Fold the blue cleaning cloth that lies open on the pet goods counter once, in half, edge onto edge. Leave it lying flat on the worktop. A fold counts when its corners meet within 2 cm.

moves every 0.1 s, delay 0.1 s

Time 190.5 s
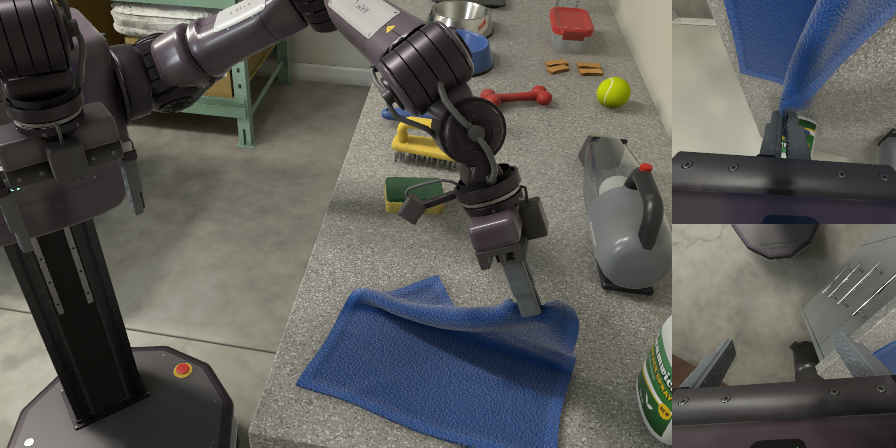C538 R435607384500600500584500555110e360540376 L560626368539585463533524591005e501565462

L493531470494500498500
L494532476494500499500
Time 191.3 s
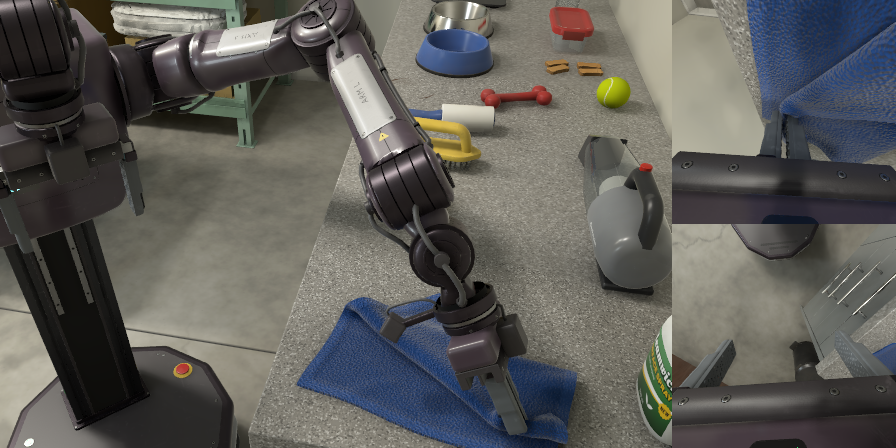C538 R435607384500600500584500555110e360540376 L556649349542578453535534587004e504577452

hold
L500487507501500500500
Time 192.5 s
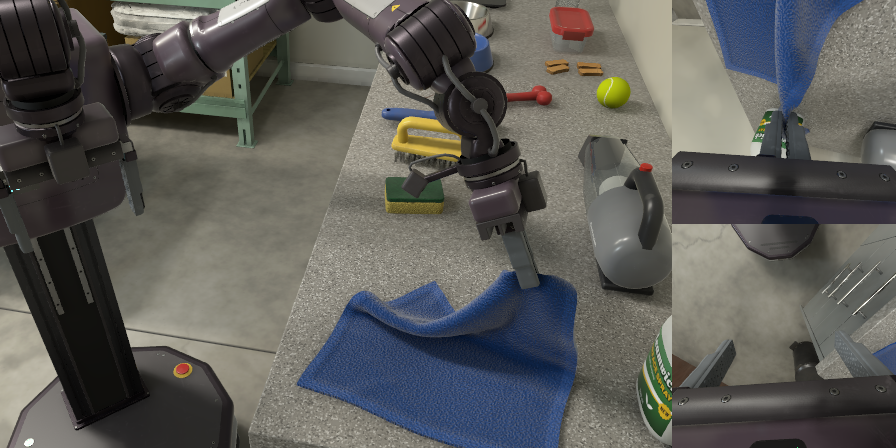C538 R435607384500600500584500555110e360540376 L563622384538585464535523591004e503564477

hold
hold
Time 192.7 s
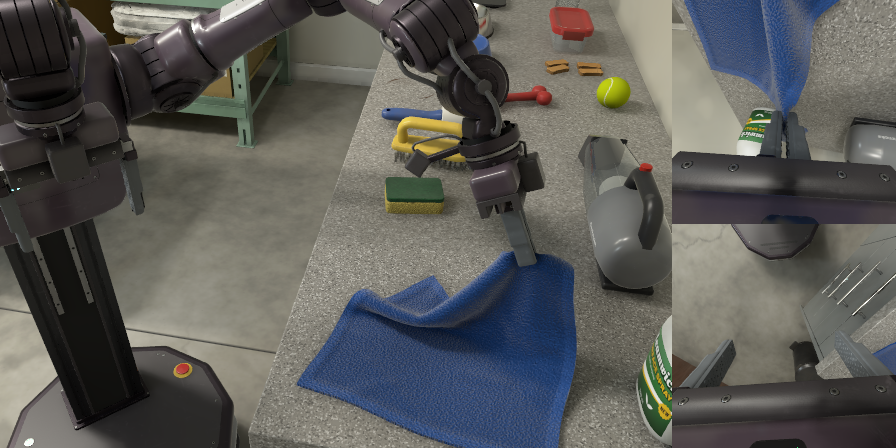C538 R435606385500600500584500555110e360540375 L563621388537586465535522591004e503564479

hold
hold
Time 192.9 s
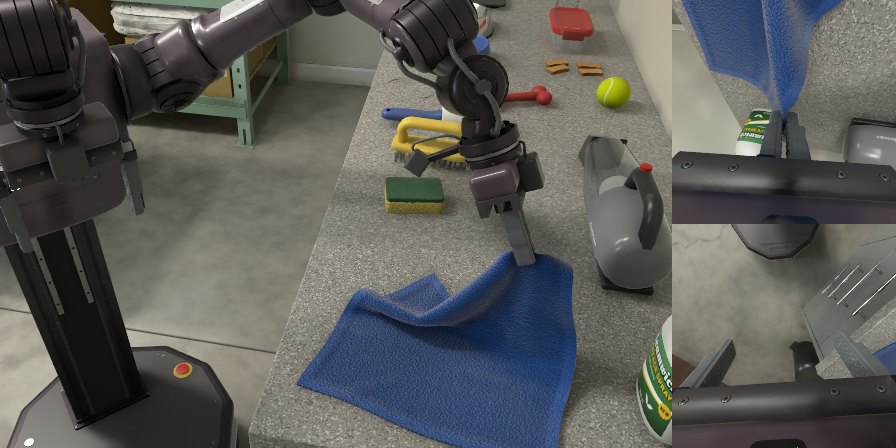C538 R435607384500600500584500555110e360540375 L563621388537586466535521591004e503564478

hold
L499498502
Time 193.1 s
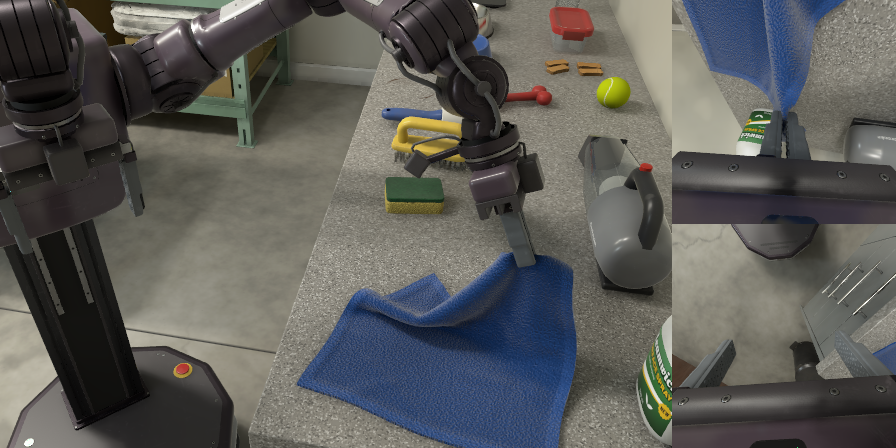C538 R435607384500600500584500555110e360540375 L563621388537586466535521591004e503564478

hold
hold
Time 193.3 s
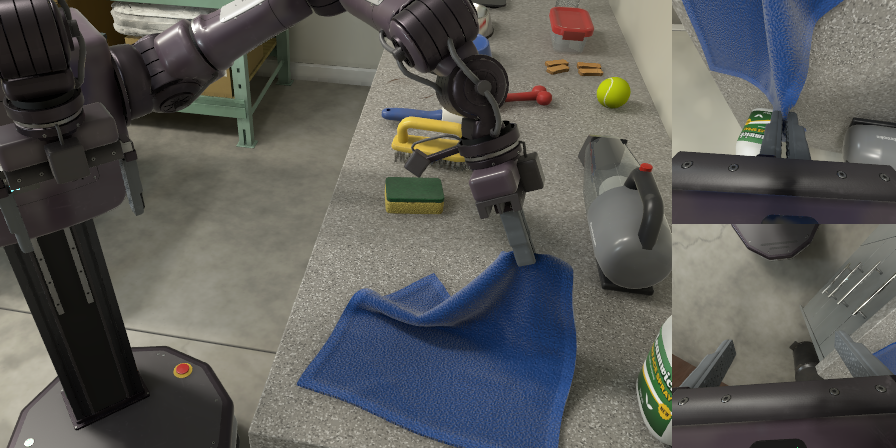C538 R435607384500600500584500555110e360540376 L563621388537586466535521591004e503564479

hold
L497501484499500499500
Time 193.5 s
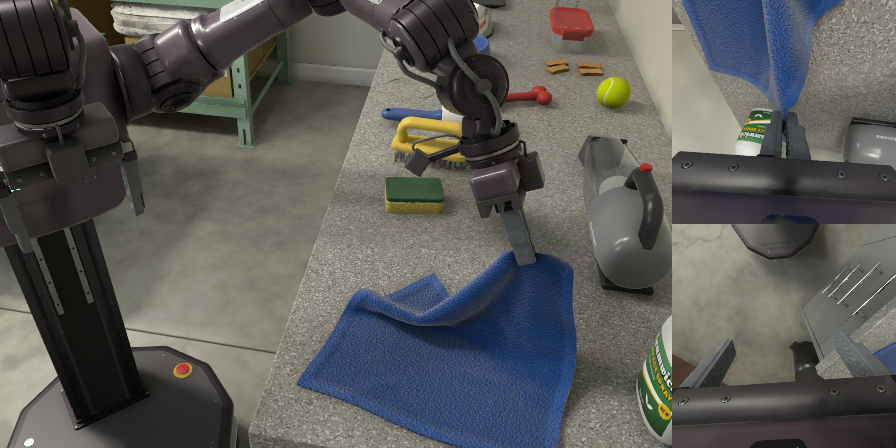C538 R435607384500600500584500555110e360540376 L563621388537586466535521591004e503564479

L496504467497500499500
L494509459497500499500
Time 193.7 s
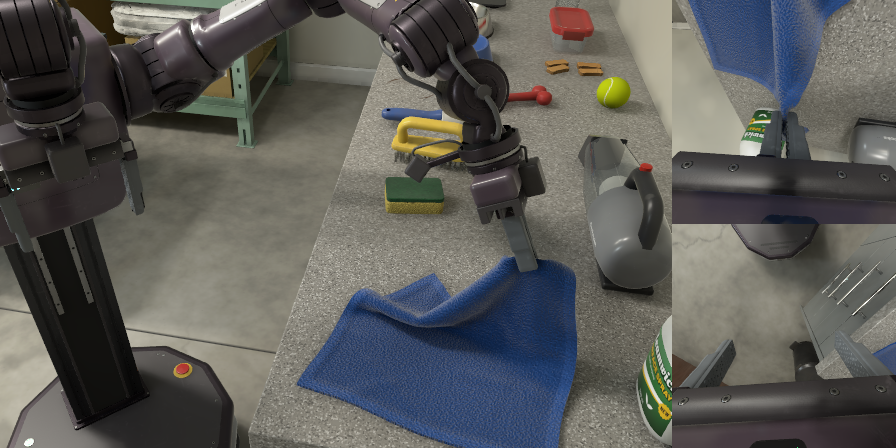C538 R435606385500600500584500555110e360540375 L563622383538586465535522591004e502564476

L493513458496500498500
L493520461495500498500
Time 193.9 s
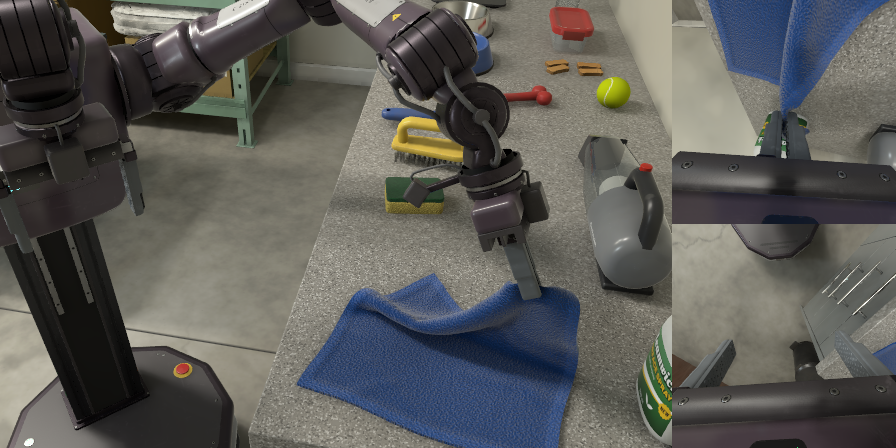C538 R435607384500600500584500555110e360540375 L561626371539584462535525590004e502565466

L492525465495501499500
L492528468495501499500
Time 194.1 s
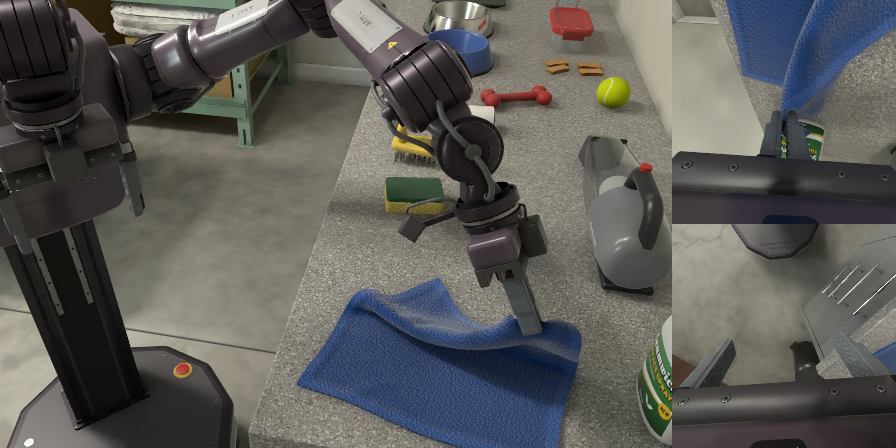C538 R435607384500600500584500555110e360540375 L560630365539583460535527590004e502566463

L492529469495500498500
L492528473496500498500
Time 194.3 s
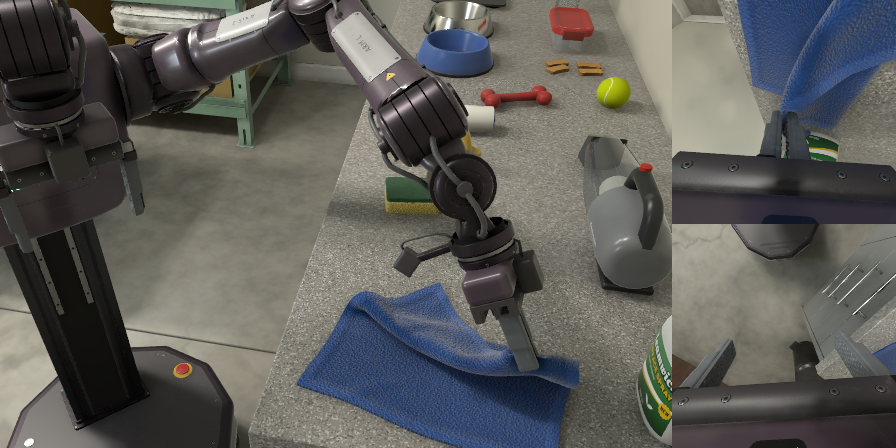C538 R435607384500600500584500555110e360540376 L559638356540581456536530588004e503571456

L493525478496501499500
L494520485
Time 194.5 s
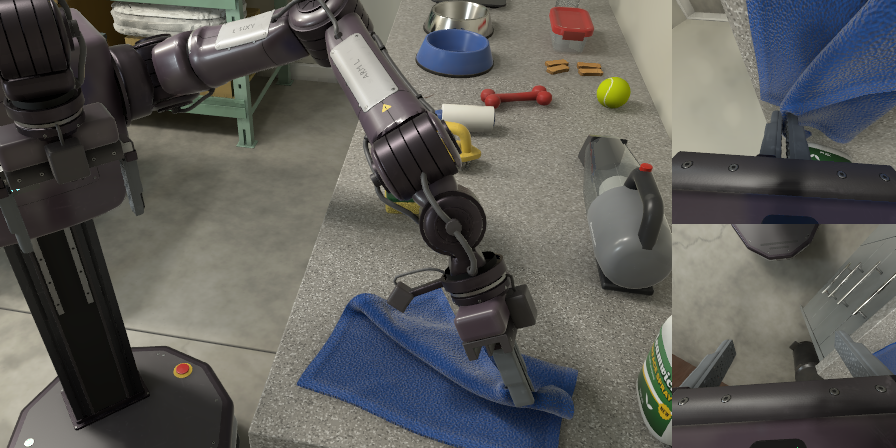C538 R435607384500600500584500555110e360540376 L558643352540580455536531588004e503573454

L495515491498500499500
L497507496498500499500
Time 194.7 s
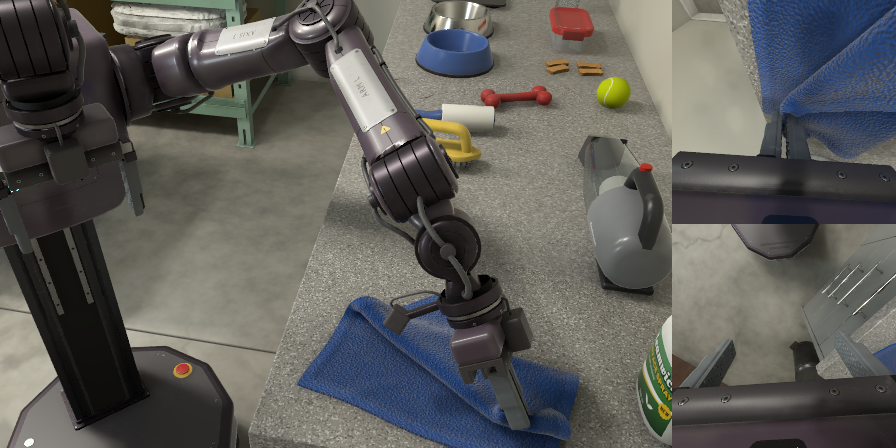C538 R435607384500600500584500555110e360540376 L557647349540579453537533587004e503575451

hold
L498499501
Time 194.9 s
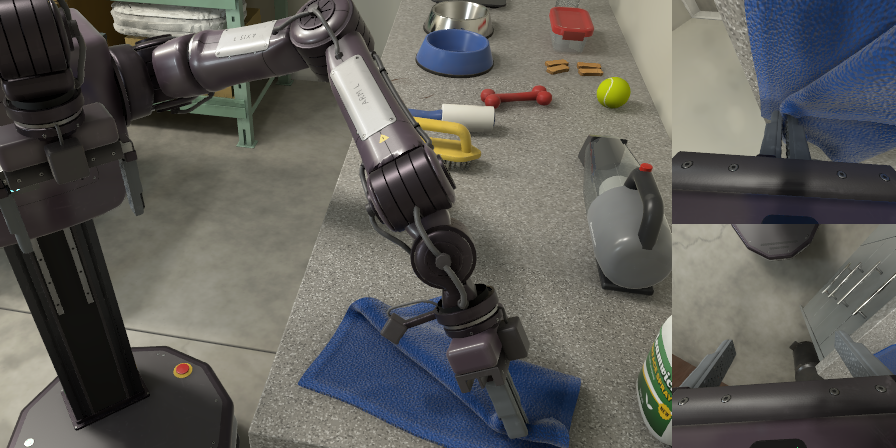C538 R435607384500600500584500555110e360540376 L556649348541578452537534587004e503577451

hold
L499499501
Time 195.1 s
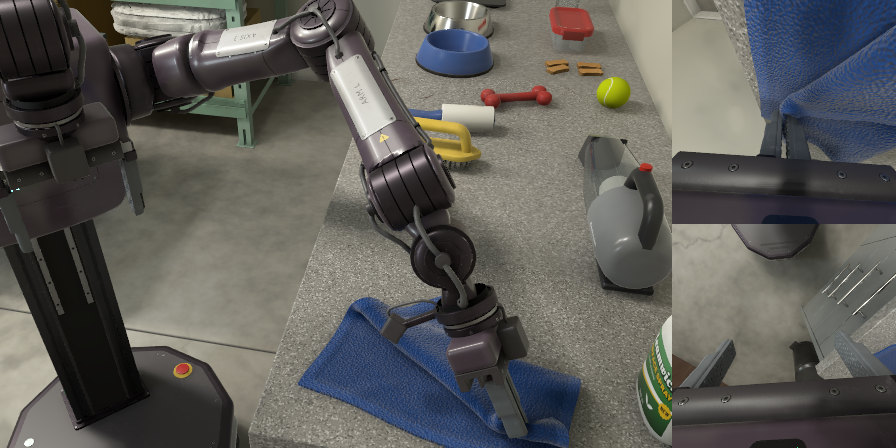C538 R435607384500600500584500555110e360540376 L556649348541578452537534587004e503577451

L500499506
L500498511
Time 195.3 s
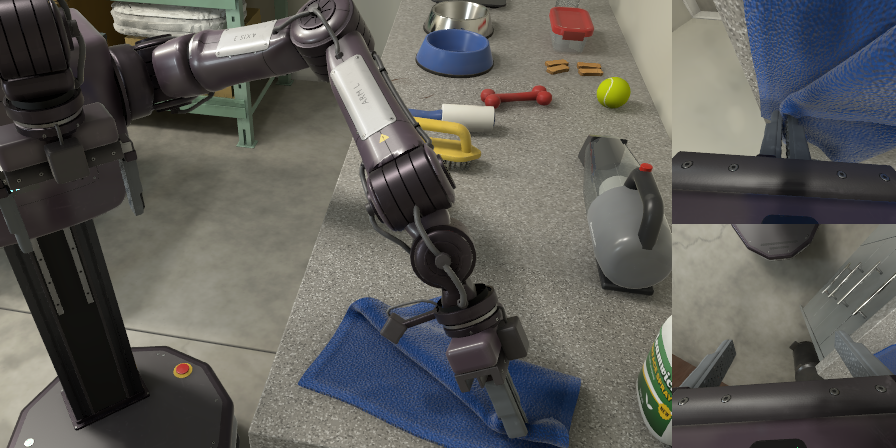C538 R435607384500600500584500555110e360540376 L556649349541578452537534587004e504577452

L500498509
hold
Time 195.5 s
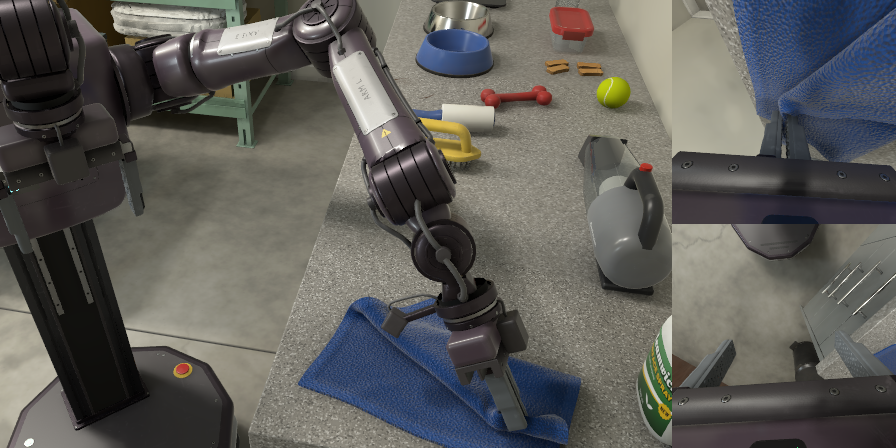C538 R435607384500600500584500555110e360540376 L557649351541578452537534586004e504576454

hold
hold
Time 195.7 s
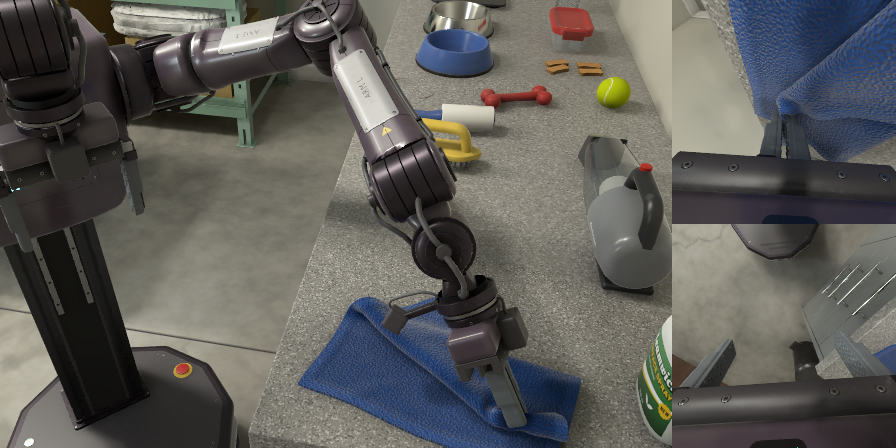C538 R435607384500600500584500555110e360540376 L557649351541578452537534587004e504576454

hold
hold
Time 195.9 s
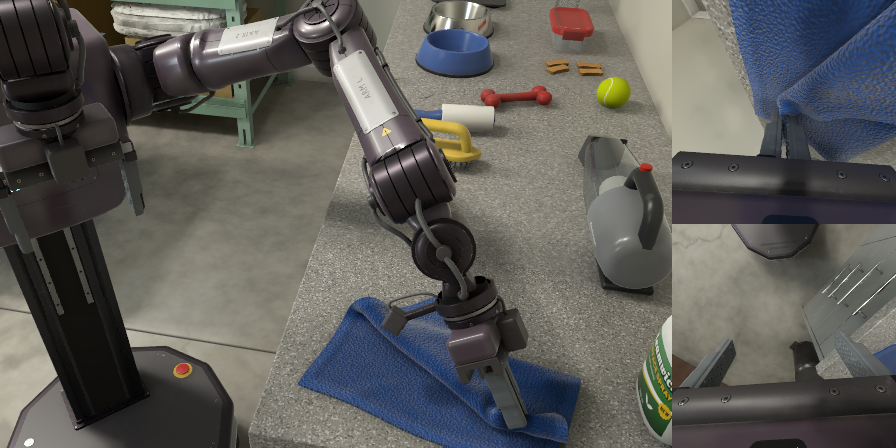C538 R435607384500600500584500555110e360540376 L557649351541578452537534587004e504576454

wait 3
L497499496500500500527
L495498493
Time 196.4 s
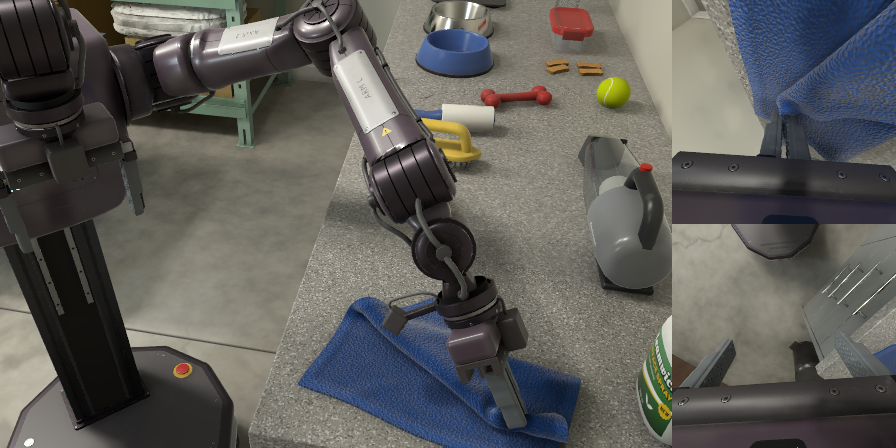C538 R435607384500600500584500555110e360540376 L557649351541578452537534587004e504576454

L495497493
L496496495
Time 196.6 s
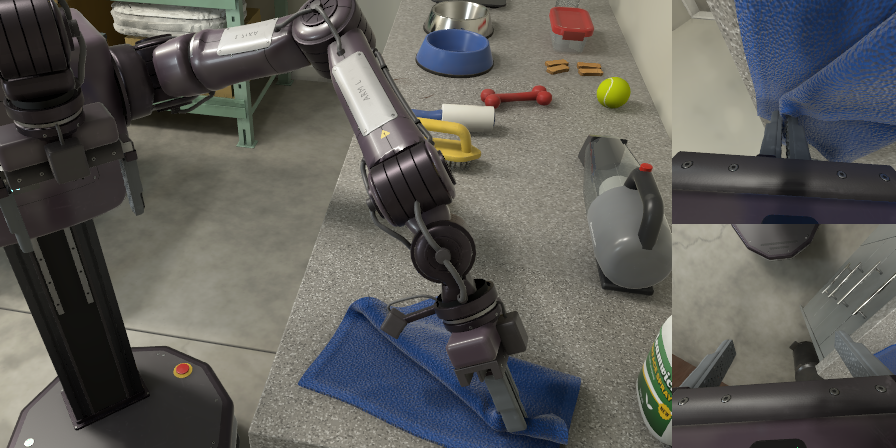C538 R435607384500600500584500555110e360540376 L556649350541578452537534587004e504576452

L497492497
L497487500
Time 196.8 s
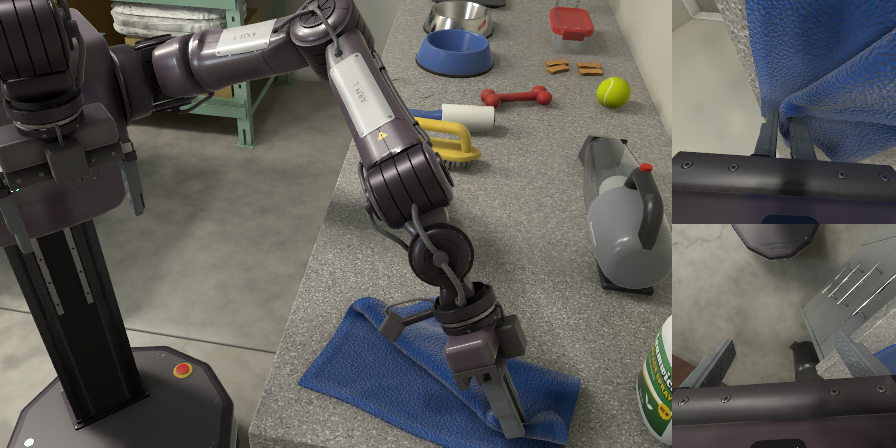C538 R435607384500600500584500555110e360540376 L556648348540578452537534587019e503576451

L496478507502503501500
L495471516505506502500
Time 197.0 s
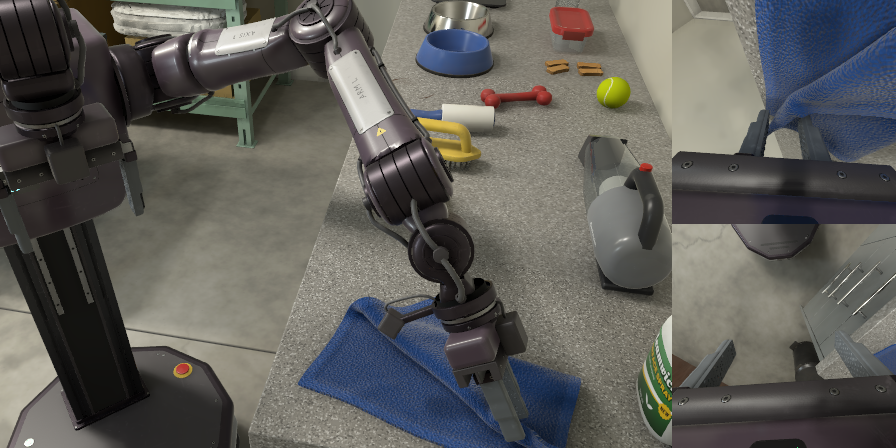C538 R435607384500600500584500555110e360540376 L555646348541578452537534587031e503575451

L493473528507510502500
L491481540510513503500
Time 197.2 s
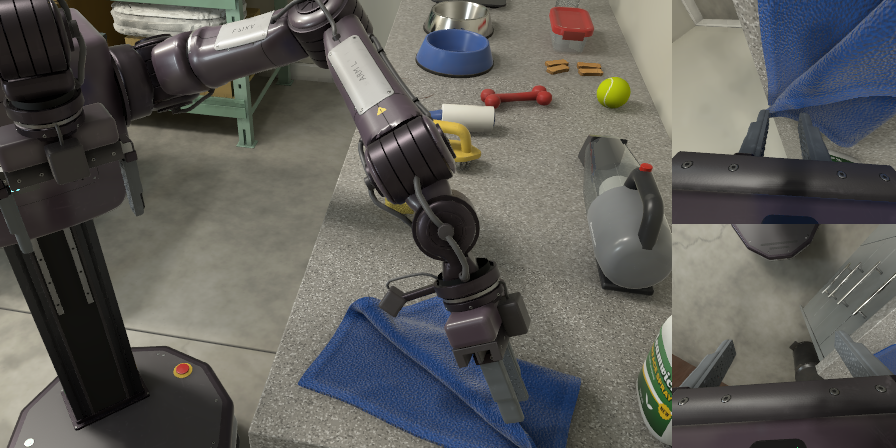C538 R435607384500600500584500555110e360540376 L554640351537580453540531586031e502572454

L490490546511514503500
L489496546512514503500
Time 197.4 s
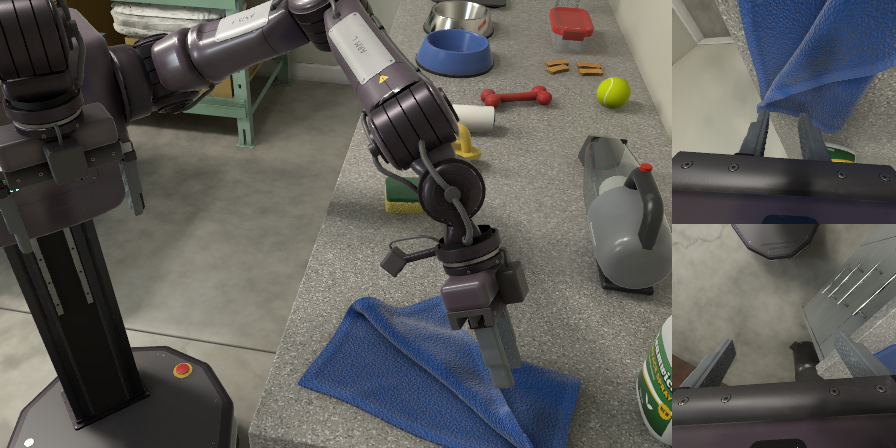C538 R435607384500600500584500555110e360540376 L552635362529585457550525583031e503567464

L489501546512514504500
L489504546512514504500
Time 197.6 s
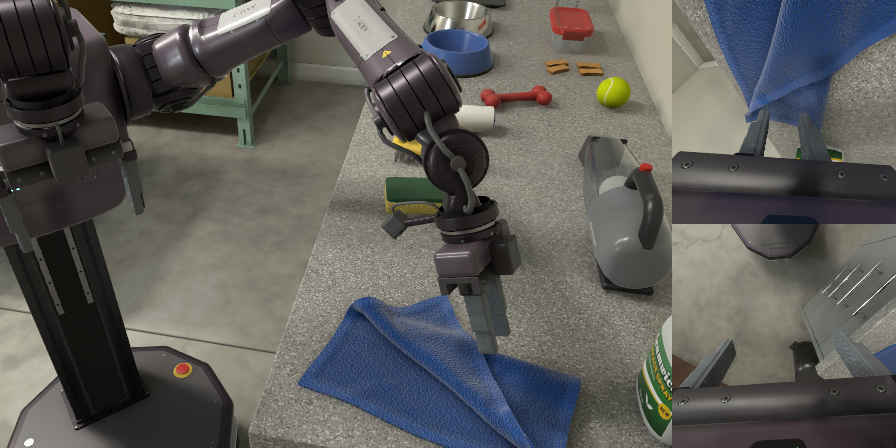C538 R435607384500600500584500555110e360540376 L550635373523589462559519579031e503565470

L489508547512513503500
L489510546512513503500
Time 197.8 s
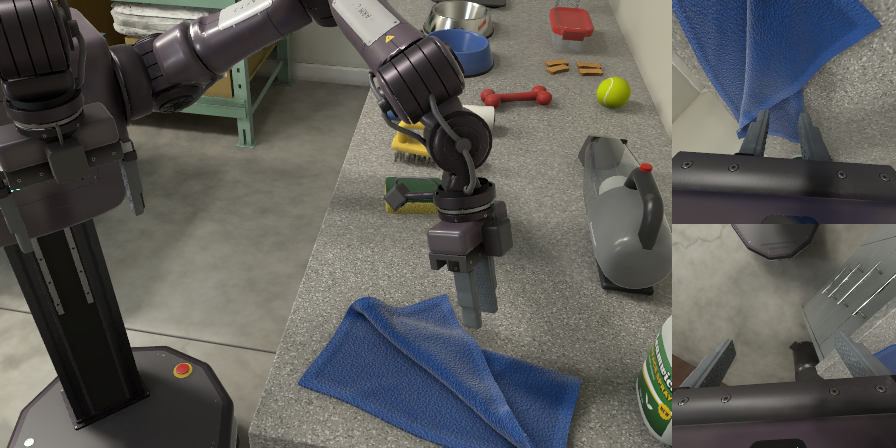C538 R435607384500600500584500555110e360540376 L549635380518592466564515575031e503565472

L490512541511513503500
L491512533509511503500
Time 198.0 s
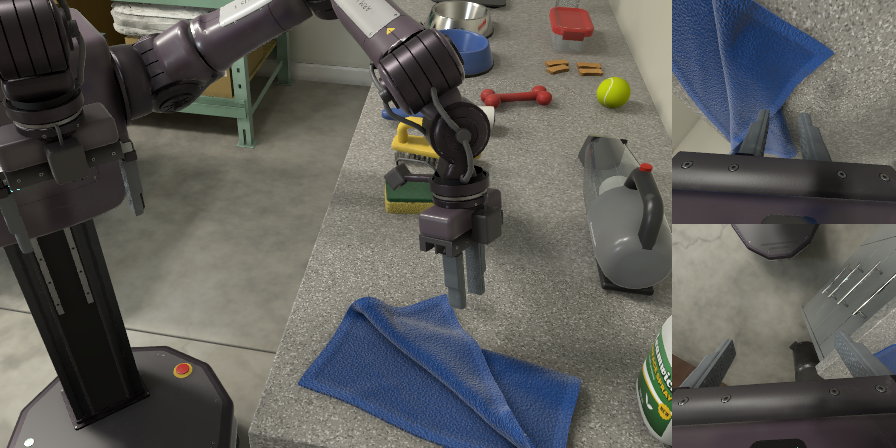C538 R435607384500600500584500555110e360540375 L547638390513595472571510569031e503564477

L495507520505506502500
hold
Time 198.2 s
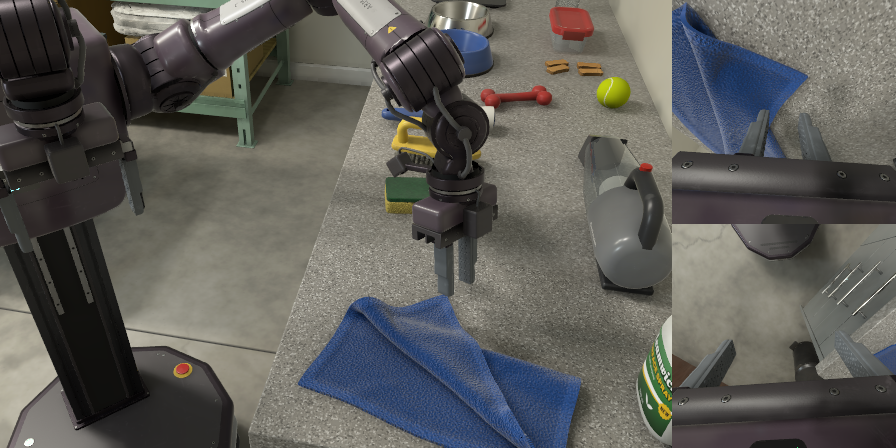C538 R435607384500600500584500555110e360540375 L545641398509597478577508563031e502564479

L498499501
L498499500
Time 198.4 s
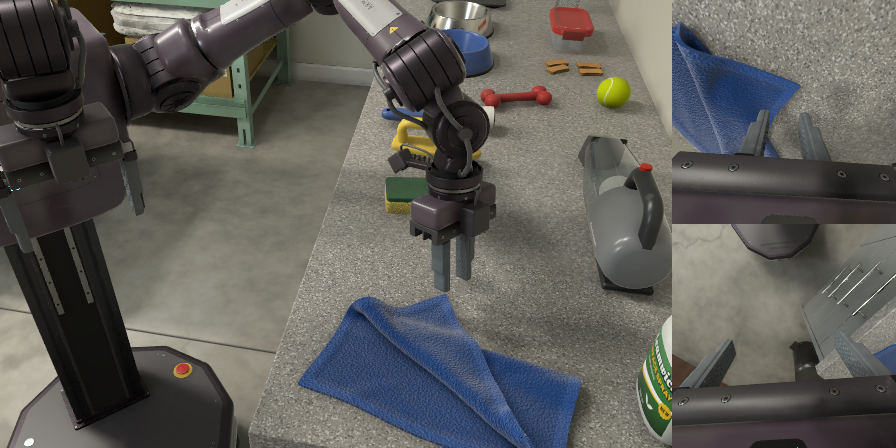C538 R435607384500600500584500555110e360540375 L545641399507597479578507562031e502564480

hold
hold
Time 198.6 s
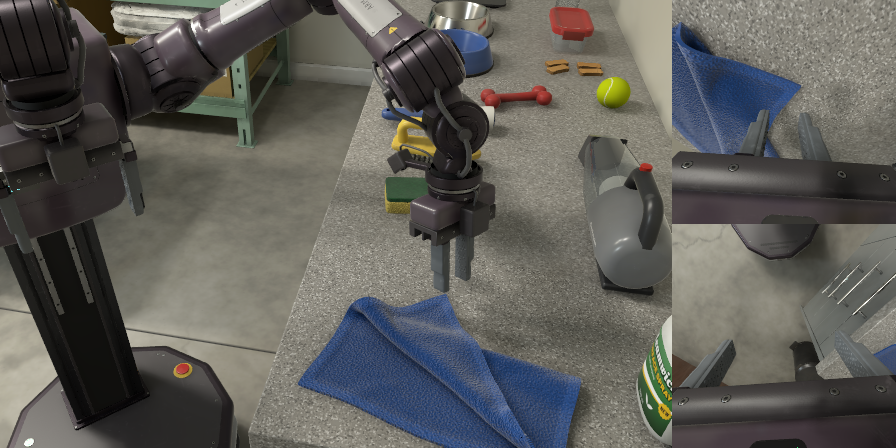C538 R435607384500600500584500555110e360540375 L545641399508597479578507562031e502564480

L499509509500498500500
L498519517500496500500
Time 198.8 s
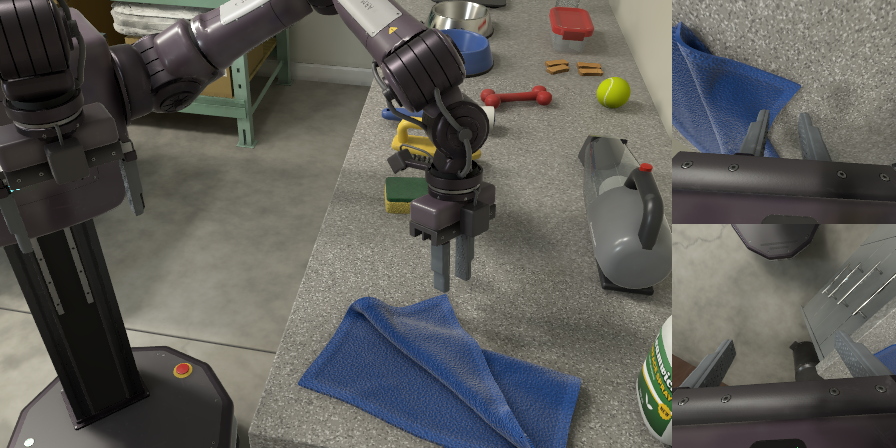C538 R435607384500600500584500555110e360540375 L545642400508597479578507562031e502564480

L498521513500496500500
L500519504
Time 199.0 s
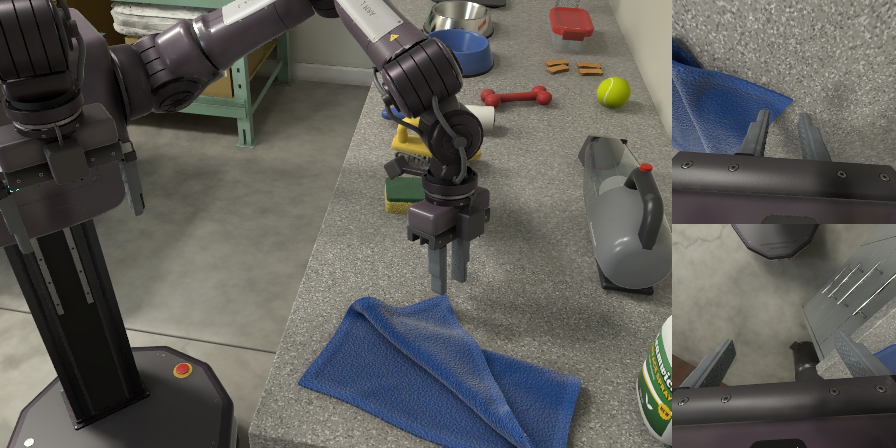C538 R435607384500600500584500555110e360540375 L544647404508598479576507565031e504567483

L500515499
L499511498
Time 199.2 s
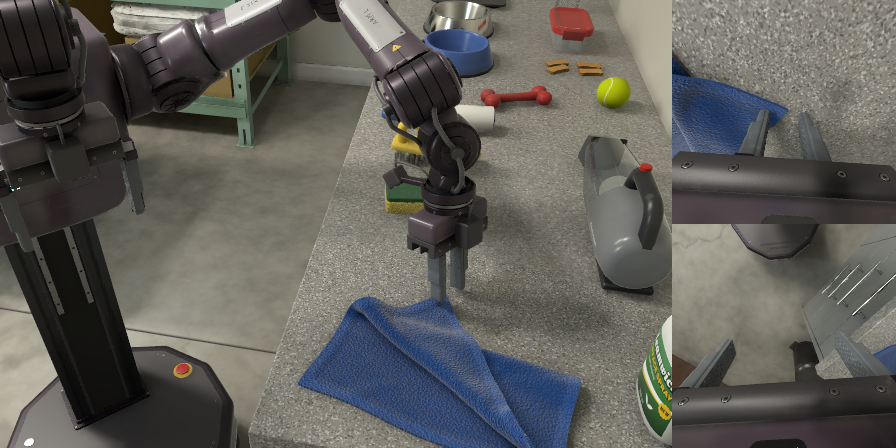C538 R435606384500600500584500555110e360540376 L545651404508598480575507566031e504568484

L499505499
hold
